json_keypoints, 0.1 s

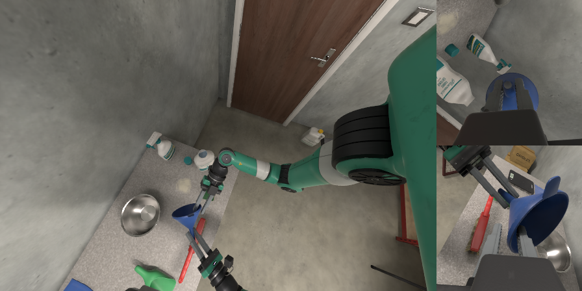R 281 -7 279, 22 85 -47, 93 -3 37, 22. L 285 83 264, 83 -54 -16, 49 55 68, 17. Base. Head -75 69. Camera 215 -54 915, 10 -35 -93, -96 -27 0
{"right": {"points": [254.4, -109.6, 335.2, 261.4, -6.5, 270.7, 300.5, -8.0, 286.4]}, "left": {"points": [185.6, 147.5, 282.9, 293.7, 92.7, 276.7, 275.8, 72.5, 251.6]}, "base": [0.0, 0.0, 0.000], "head": [-1.301, 1.200]}

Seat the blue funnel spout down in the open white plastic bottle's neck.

{"right": {"points": [255.0, -105.9, 332.5, 262.6, -2.8, 268.0, 301.7, -4.4, 283.8]}, "left": {"points": [185.7, 147.5, 282.9, 289.7, 88.1, 271.0, 280.0, 77.1, 257.4]}, "base": [0.1, 0.0, 0.000], "head": [-1.299, 1.200]}
